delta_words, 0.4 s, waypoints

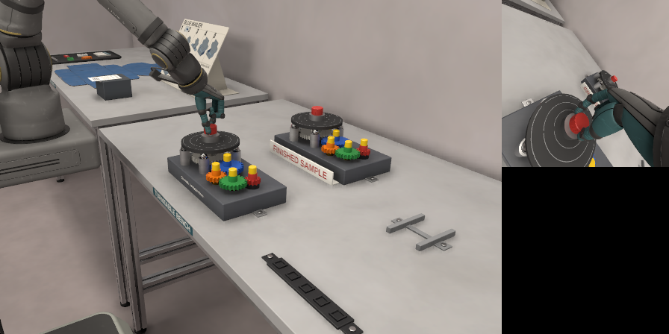R -93 328 1000, 0 100 0, 72 0 69, 8, tips 0 23 105, 25 50 105, 5 38 58. Base. Camera 457, 0 40 92, 100 0 0

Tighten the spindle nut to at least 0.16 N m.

R away 1 tipaway 0 close 8t514508498i492495498m500500499 B499500500
